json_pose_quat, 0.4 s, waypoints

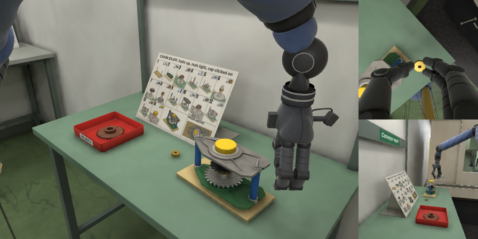R 71 -910 165, 0 0 -100, -100 -2 0, 18, tips 0 -20 176, 15 20 177, -15 21 177. Base. Camera -477 -731 562, 90 8 -44, 9 -100 0
{"arm": {"position": [0.071, -0.910, 0.165], "rotation": [0.001, 0.715, -0.699, 0.001], "gripper": 0.018, "thumb": [0.000, -0.020, 0.176], "index": [0.015, 0.020, 0.177], "middle": [-0.015, 0.021, 0.177]}, "base": [0.000, 0.000, 0.000]}

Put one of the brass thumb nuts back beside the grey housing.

{"arm": {"position": [0.099, -0.897, 0.194], "rotation": [-0.001, 0.802, -0.597, -0.002], "gripper": 0.004, "thumb": [0.000, -0.004, 0.169], "index": [0.015, 0.006, 0.172], "middle": [-0.015, 0.007, 0.172]}}
